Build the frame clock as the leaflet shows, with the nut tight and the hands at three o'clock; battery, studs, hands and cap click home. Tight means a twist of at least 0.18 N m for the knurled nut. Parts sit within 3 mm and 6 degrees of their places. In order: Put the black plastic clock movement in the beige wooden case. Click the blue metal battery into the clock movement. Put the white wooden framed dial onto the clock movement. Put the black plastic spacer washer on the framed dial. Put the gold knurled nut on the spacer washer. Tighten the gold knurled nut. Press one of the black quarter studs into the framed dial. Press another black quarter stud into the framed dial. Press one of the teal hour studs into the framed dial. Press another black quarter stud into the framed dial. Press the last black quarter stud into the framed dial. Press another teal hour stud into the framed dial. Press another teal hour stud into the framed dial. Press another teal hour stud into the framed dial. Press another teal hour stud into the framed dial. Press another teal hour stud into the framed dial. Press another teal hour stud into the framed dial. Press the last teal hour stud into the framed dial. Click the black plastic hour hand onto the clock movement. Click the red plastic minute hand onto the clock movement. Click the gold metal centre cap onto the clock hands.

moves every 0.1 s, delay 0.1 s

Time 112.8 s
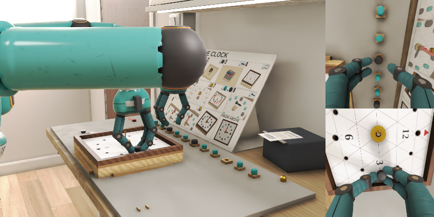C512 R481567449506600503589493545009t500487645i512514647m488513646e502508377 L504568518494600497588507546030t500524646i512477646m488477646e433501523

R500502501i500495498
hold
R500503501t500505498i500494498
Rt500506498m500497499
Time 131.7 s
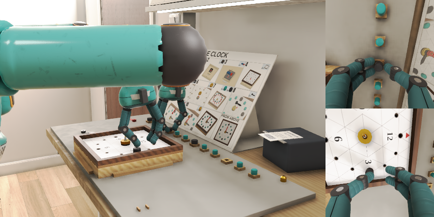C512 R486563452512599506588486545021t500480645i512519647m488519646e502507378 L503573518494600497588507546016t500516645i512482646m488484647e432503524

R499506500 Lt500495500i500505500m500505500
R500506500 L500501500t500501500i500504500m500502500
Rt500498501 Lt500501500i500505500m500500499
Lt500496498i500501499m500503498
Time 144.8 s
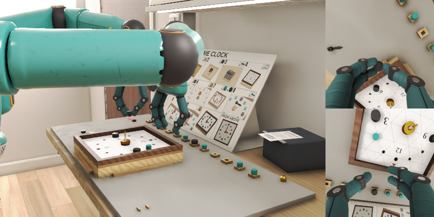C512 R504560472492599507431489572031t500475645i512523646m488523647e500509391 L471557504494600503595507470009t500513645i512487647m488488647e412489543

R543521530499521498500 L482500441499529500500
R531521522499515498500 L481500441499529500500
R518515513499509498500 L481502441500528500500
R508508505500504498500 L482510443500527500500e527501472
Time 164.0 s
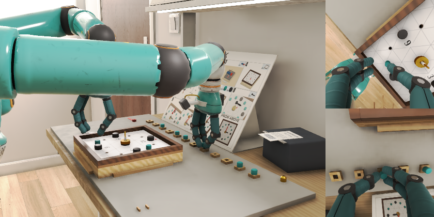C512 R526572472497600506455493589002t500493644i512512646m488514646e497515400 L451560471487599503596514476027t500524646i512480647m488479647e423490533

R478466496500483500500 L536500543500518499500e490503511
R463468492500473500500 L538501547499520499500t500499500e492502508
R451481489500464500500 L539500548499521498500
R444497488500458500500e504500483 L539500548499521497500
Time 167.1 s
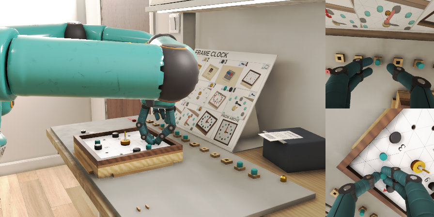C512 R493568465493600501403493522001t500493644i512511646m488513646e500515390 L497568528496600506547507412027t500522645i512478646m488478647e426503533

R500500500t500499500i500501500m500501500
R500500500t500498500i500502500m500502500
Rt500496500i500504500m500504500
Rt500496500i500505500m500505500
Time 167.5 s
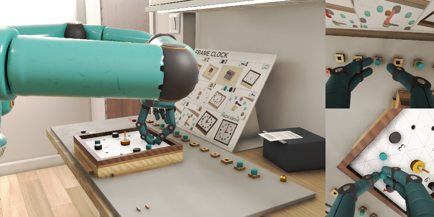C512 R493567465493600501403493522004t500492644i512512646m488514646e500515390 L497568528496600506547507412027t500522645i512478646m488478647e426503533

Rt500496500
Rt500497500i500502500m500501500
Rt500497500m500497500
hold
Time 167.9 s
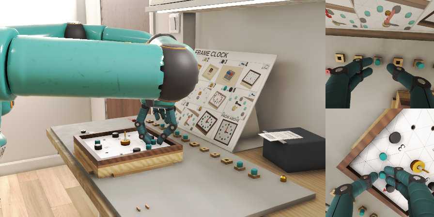C512 R492567465493600501403493522012t500488644i512516646m488519646e500515390 L497568528496600506547507412027t500522645i512478646m488478647e426503533

Ri500499500
hold
L500501500t500496500i500504500m500504500
R500499500 L499505500t500498499i500502499m500503499
L498509501t500494499i500505499m500505499
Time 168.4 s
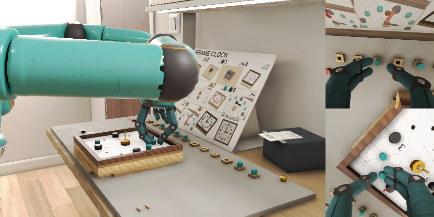C512 R492567465493600501403493522012t500487644i512516646m488516646e500515390 L497568528496600506547507412026t500522645i512479646m488479647e426503533

Rt500498501i500501500 L498512501t500499500i500501500m500501500
R500498500501500500500t500497501m500501500 L499512500t500497500i500502500m500503500
R501492500501500502500t500497501 L500509499t500499501i500502501
R500488500501500503500t500497501i500501500 Lt500497501i500504501m500504501
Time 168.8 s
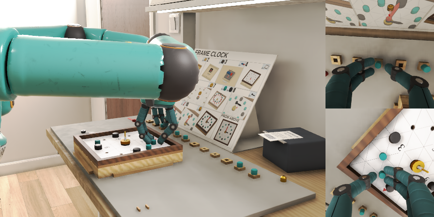C512 R492567465493600501403493522013t500486644i512516646m488516646e500515390 L497572528496600506547507412019t500518645i512482646m488482646e425505534

R498489500501500503500 L501501500t500497501m500504501
R495493501 Lt500495500i500505500m500504500
R489497503500500502500 Lt500495500i500506500m500501500
R485500504501500503500 Lt500494500i500506500
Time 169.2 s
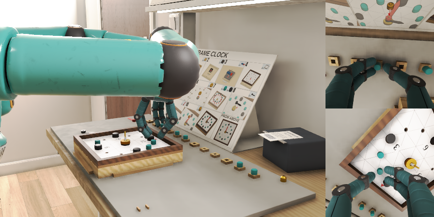C512 R492563465489599503403489522017t500483645i512517646m488516646e500514389 L497573528496600506547507412013t500515646i512485647m488485647e426505533

R488502503 Lt500495500i500501499
R495504501 L500501499t500495500
R499505501 Lt500498499i500504498m500503499
R500506500 L500500500t500496498i500508498m500506498
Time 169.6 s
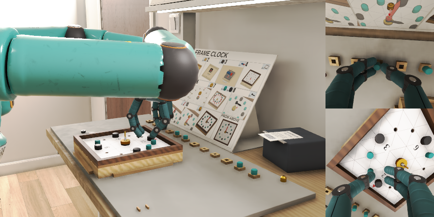C512 R487563466487599504403486522017t500482645i512517646m488516646e500515390 L497573528496600506547507412007t500509646i512485647m488485647e426505533

R500506500t500499500 L500495500t500493496i500511497m500508497
L499488498t500494497i500510497
R499505500t500498501 L497476495500498500500t500495498i500508497m500505498
R499504500 L492468490500496500500t500496498
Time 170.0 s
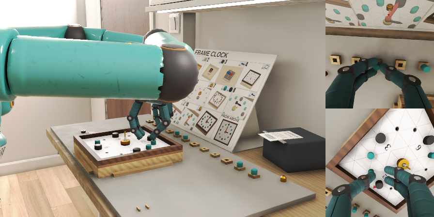C512 R487564466487599504403487522016t500484644i512517646m488516646e500515390 L497571527496600506547507412001t500507645i512490646m488488646e425504534

R499498500t500497501 L483465476500492500500
R500492499t500492501i500505500m500505500 L473470464500488500500
R507487496500503500500t500492501 L466482456500485501500
R517487492500508499500t500496500 L463493452500483501500t500495497i500505498m500505498
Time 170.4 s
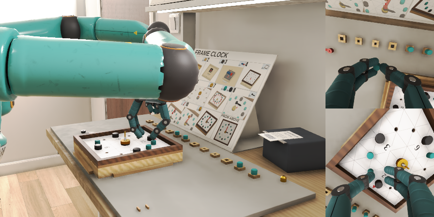C512 R487564466487599504403486522017t500482645i512517646m488516646e500515390 L491559520497600506555507417002t500508645i512490646m488488646e421496537

R533492485499514499500 L462499450500482501500t500494497i500506498
R546497478499520499500t500501500 L462500450500482501500t500493497m500506498e498492500
R553500474499523499500 L462503450500483501500m500505498e501491497
R555500473499524498500 L464507451500483501500
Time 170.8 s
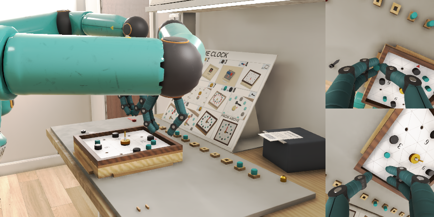C512 R497559462489599505408488537028t500477645i512522646m488521646e501512383 L476555499495600505574507433001t500508644i512490646m488488646e417492539

R556500474499525498500 L468517457499485501500
R556503474499525498500e501495486 L474524466499488501500
R556507474499525498500e501496491 L484518480499493501500
R553512476499523498500 L494508492
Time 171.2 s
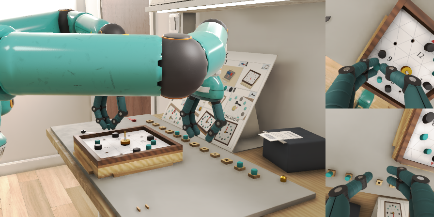C512 R524560448493600507430490571027t500477646i512522646m488521646e502510375 L460562478494600504588507453001t500508644i512490646m488489646e421493537

R542520480498519499500 L499502498500499500500
R530522486499513499500
R515515493500507499500 L500500500
R504505498
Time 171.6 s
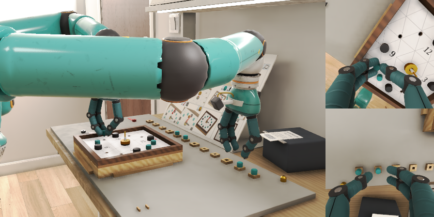C512 R541566440496600507451492587027t500477646i512522646m488521646e502512375 L458564476494600504589507455001t500508644i512490646m488489646e422494536

hold
hold
hold
hold
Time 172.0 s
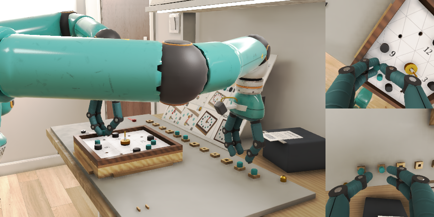C512 R543568439497600507455492589027t500477646i512522646m488521646e502513374 L458564476494600503589507455001t500508644i512490646m488489646e422494536

L500502500
L500504500
L500505500
L500505500
L499506500
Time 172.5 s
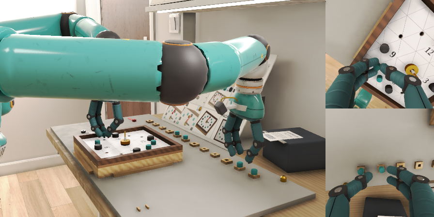C512 R543568439497600507455492589027t500477646i512522646m488521646e502513374 L458565476494600503589507455001t500508644i512490646m488489646e422494536

L499506500
L500505500
L500500500
hold
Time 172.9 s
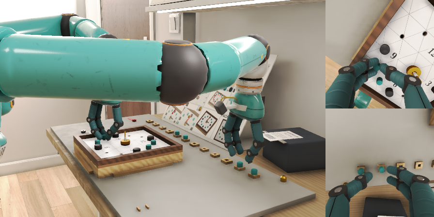C512 R543568439497600507455492589027t500477646i512522646m488521646e502513374 L458567476494600503589507455001t500507644i512490646m488488646e422495536

hold
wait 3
R500501500t500501500i500499500 Lt500494497
R499504500t500502500 Lt500497499i500503499m500503499
R499509501499500500500t500505498i500497499m500497499 Lt500501500i500499500m500499500
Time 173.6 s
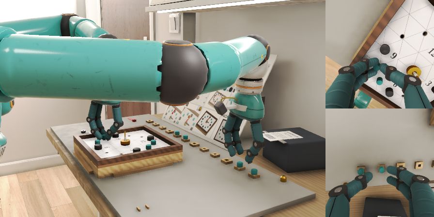C512 R543568439497600507455492589027t500478646i512521646m488521646e502513374 L458567476494600503589507455001t500507644i512490646m488488646e422495536

R499512501t500501500i500499500m500501500 L501499500t500502500i500498500m500498500
R500513500t500503499i500497500m500498500 Lt500503500i500497500m500497500
R500509499t500501501 Lt500504500i500496500m500496500
R500505500t500504501i500496501m500497501 Lt500507500i500494500m500494500
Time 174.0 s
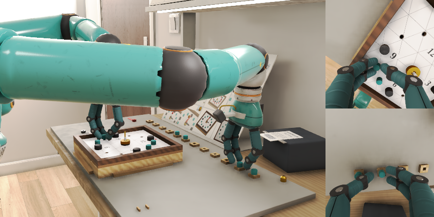C512 R543573439497600506455493589022t500480645i512519646m488520646e501515375 L458567476494600503589507455006t500510645i512488647m488486646e422495536

Ri500496500m500496500 Lt500507500
Rt500505500i500495500m500496500 L500498500t500505501i500497500m500498501
Rt500506500i500494500m500495500 L500493500501500502500t500503501i500499500m500501501
Rt500506500i500495500m500496500 L500489500501500503500m500502500
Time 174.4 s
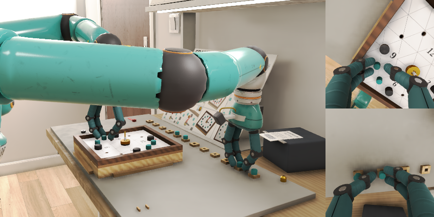C512 R543574439497600506455493589014t500485646i512515647m488516646e501516375 L458566476493600504589508455018t500517645i512483647m488481647e422495536

Rt500505500i500499500m500496500 L499490500501500503500
Rt500506500i500500499m500495500 L496494502
Rt500506500m500499500 L491497505501500502500
Rt500503499i500495499m500497499 L486499507501500503500
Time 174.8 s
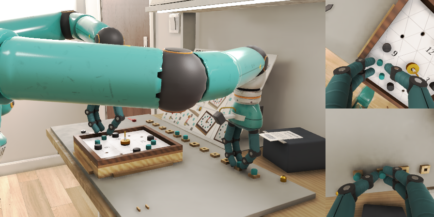C512 R543574439497600506454493589007t500491646i512515647m488515647e501516375 L457563477490599505589511455018t500518646i512483647m488483646e422493535

R500496499t500505497i500492498m500494498 L489501505
R499489500t500507495i500490497m500492497 L494504503
R496477500500501500500t500505496m500494497 L498505501
R487469501500503500500t500505498i500494498m500495498 L500506500
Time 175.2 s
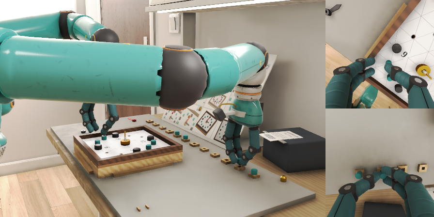C512 R543570439497600506455493589002t500493645i512511646m488513647e501515375 L453563479487599506588514455018t500518645i512483647m488483646e420493537

R471466503500507500500 L500506500
R456469504500511501500 L499506500
R445480505500513501500t500506497i500495498m500495498e499490483 Lt500503501
R439493506500515501500t500507497i500494498m500494498e499494486
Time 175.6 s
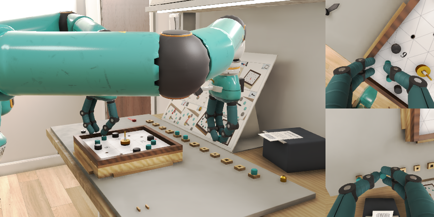C512 R528557441498600507466493594002t500492645i512510646m488512646e502510369 L453564479488599506589513455015t500516644i512483647m488483646e420494537

R437499506500515501500t500508497i500493498m500493498 L498499501t500504502
R437501505500515501500 L500493501t500510502i500496500m500495500
R437500506500516501500 L507488503500502500500t500509501
R437502506500516502500t500508496 L515486507500505500500t500504500i500496500m500496500
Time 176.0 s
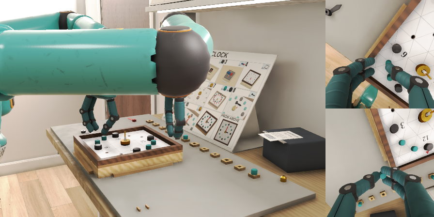C512 R502556443500600507488493599001t500493645i512510647m488512646e501508365 L454562479488599506588514455023t500521646i512482647m488481646e420493537

R439509506500515502500 L530491515500510499500
R443516505500514501500 L544497521499514499500t500498499e507502494
R456520504500511501500e500509517 L552501525498516499500e511504492
R472518503500507501500 L555501526499517498500t500499500
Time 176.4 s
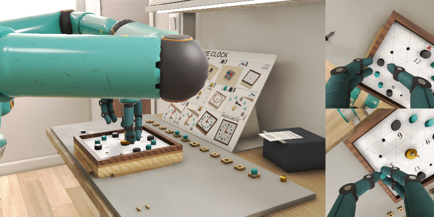C512 R477561446502600507509493599001t500493645i512510647m488512647e502511371 L468559486489599506580512441028t500523645i512479647m488479646e421493536

R486511501 L557500526499518497500
R495505500500501501500 L556502526499518497500
L556506527498518497500
L554513526498517498500
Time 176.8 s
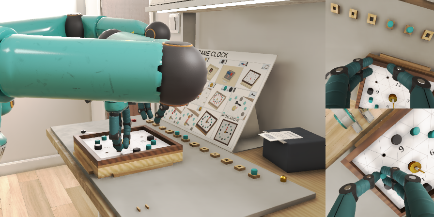C512 R471565446501600507514493599001t500493645i512510647m488512647e502514375 L492559498493600506562509422027t500523646i512479647m488479646e428496529

L544520521499514498500
L531523514500510498500
L517516508
hold
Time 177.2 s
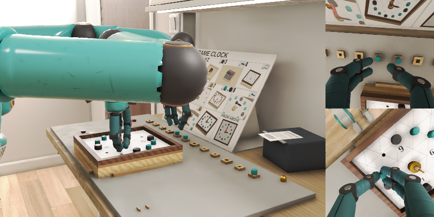C512 R471565446501600507514493599001t500493645i512510647m488512647e502514375 L508567506495600505547507412027t500523646i512479647m488479646e437504517

hold
hold
R500501500
R501503500
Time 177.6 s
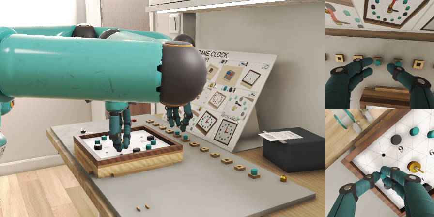C512 R471565446501600507514493599001t500493645i512510647m488512647e502514375 L509568506496600506547507412027t500523646i512479647m488479646e438505515

R501505500
R500506499
R500506500
R500506500
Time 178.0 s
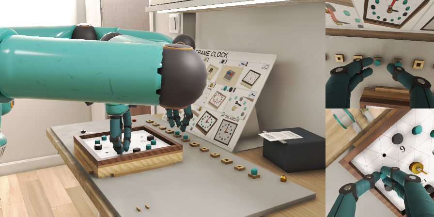C512 R472567446501600507513493599001t500493645i512510647m488512647e501515374 L509568506496600506547507412027t500523646i512479647m488479646e438505515

R500504500
R500500500
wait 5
Rt500506497m500494497
Rt500503499i500497499m500497499
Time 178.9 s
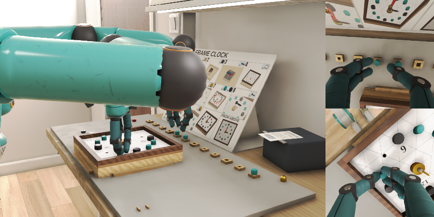C512 R472567446501600507514493599001t500493645i512510647m488512647e501515374 L509568506496600506547507412027t500523646i512479647m488479646e438505515

Rt500499500i500501500m500501500
Rt500498500i500502500m500502500
R500500499t500497500i500503500m500503500
Rt500496500i500504500m500504500
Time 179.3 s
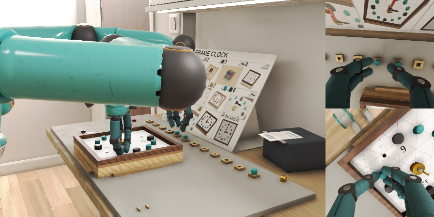C512 R472567446501600507514493599003t500492645i512511647m488513647e501515375 L509568506496600506547507412027t500523646i512479647m488479646e438505515

R500500500t500491500i500507500m500506500
Rt500490500i500507500
Rt500490501i500503500m500502500
Rt500493501m500499500
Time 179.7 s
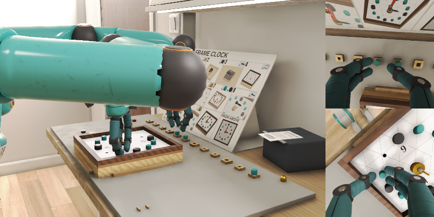C512 R472567446501600507514493599018t500483645i512518647m488519647e501515374 L509568506496600506547507412027t500523646i512479647m488479646e438505515

Rt500495501i500499500m500498500
Rm500498500
hold
R500500500t500498501
Rt500499501
hold
R500500500t500500501 Lt500498500i500502500m500501500
R500495499502500500500t500501501 L499503500i500501500
R500489499504500500500 L498507501t500495498i500504499m500503499
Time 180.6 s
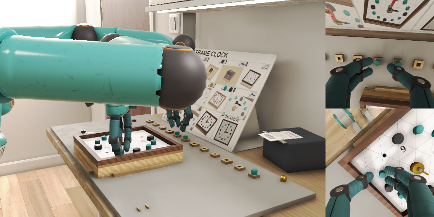C512 R472567446501600507514493599021t500479646i512517647m488517647e501515375 L509568506496600506547507412027t500523646i512479647m488479646e438505515

R500489501t500502500 L497511501t500497500i500503500m500503500
R501492503502500500500t500502499 L499512500t500497499i500502499m500502500
R501496509502500500500 L500509501t500501501i500500501m500499501
R502498515503500499500 L500505500t500496500i500504500m500504500
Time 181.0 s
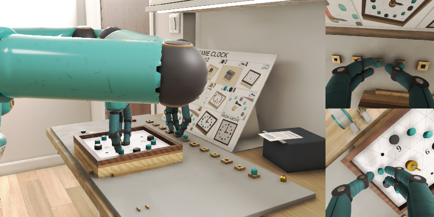C512 R472563447501599510513489599020t500480646i512517647m488517647e501513373 L508571506496600506547507412020t500519645i512482646m488481646e437507516

R502501515 L500502500m500504500
R501503509501500500500 L500501500i500505500m500505500
R500504503 Lt500496500i500505500m500504500
R500506500 Lt500496500i500502500m500504500
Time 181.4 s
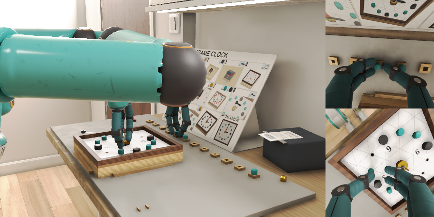C512 R473563452502599513513486598018t500482645i512517647m488517647e501514376 L508573506496600506547507412013t500515645i512485646m488484646e437507516

R500506500 Lt500496500i500499500m500505500
R500505500 Lt500496501i500499500m500500499
R500505500 Lt500496501m500500499
Lt500496500m500500499
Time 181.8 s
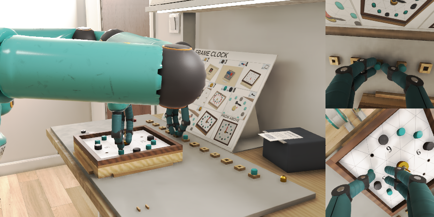C512 R472564452502599514513486598017t500483645i512517647m488517647e501515376 L508573506496600506547507412008t500511645i512485647m488486647e437507516

R500500500 L500497500t500499499i500502499m500502499
R500494501t500495502i500502500m500502500 L500492500t500496498i500505499m500506499
R506489499501499500500t500492502i500504500m500504500 L498481499500503499500t500494497i500508498m500508498
R513487496500497500500t500495500m500504500 L494470495500506499500t500493497i500507498m500507498
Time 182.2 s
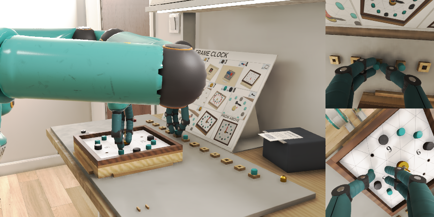C512 R472564452502599513513487598018t500482645i512517647m488517647e501514377 L508572506496600506547507412006t500509645i512485647m488485646e437507516

R528490491499493500500 L484465485500515500500t500492496i500507497
R544496487499490500500t500500499 L472467474500526501500i500507497
R554500484499488500500 L462479466500535500500t500493497
R558500483499487499500 L456494461500540500500
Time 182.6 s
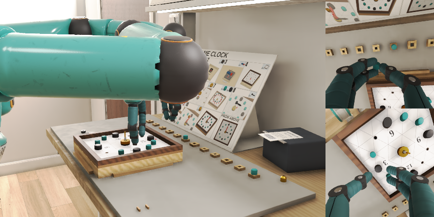C512 R484559449500599513504487599027t500477645i512521647m488521647e501512369 L502558500499600507526507404001t500507644i512487646m488490645e433498523

R560500482498486499500 L458511463500538501500i500508497
R560501482498486499500 L465523469499533501500
R560501482498486499500 L477522479499522501500t500494498i500507498m500502500
R560500482498486499500e500495499 L489511490499511501500m500501500
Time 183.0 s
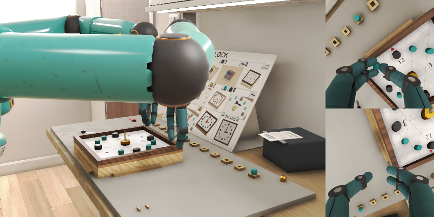C512 R509560441497599511484489598027t500477645i512521647m488521647e500511361 L485561484503600507473508404001t500507645i512487646m488491645e428498530

R560501482499486498500e501495504 L496504496m500502499
R560505483499486498500 Lt500494497i500508497
R554513485499488498500 Lm500503499
R545524487498490499500
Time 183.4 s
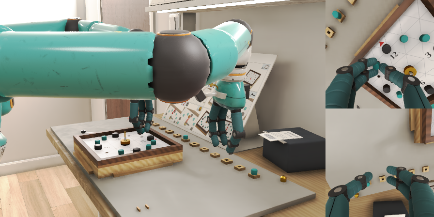C512 R535560432496600508465491593027t500477645i512521647m488521647e501510363 L482564482503600506463507407001t500507645i512487647m488490645e427500531

R530523491499493499500
R515513497500496498500
R505504499500498498500
R501501500
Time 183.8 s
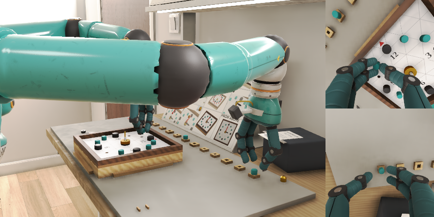C512 R549568428496600507455492589027t500477645i512521647m488521647e501513368 L482564482502600506463507407001t500507645i512487647m488490646e428500531

hold
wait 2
L499501500
L499503499
L499505499
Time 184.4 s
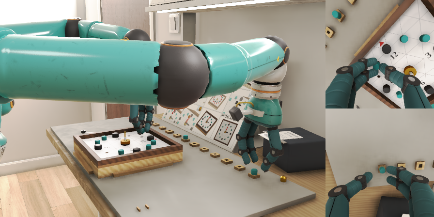C512 R549568428497600507454493589027t500477645i512521647m488521647e501513368 L482564482503600506463507407001t500507645i512487647m488490646e427500531

L499506500
L499506500
L500505500
L500504500
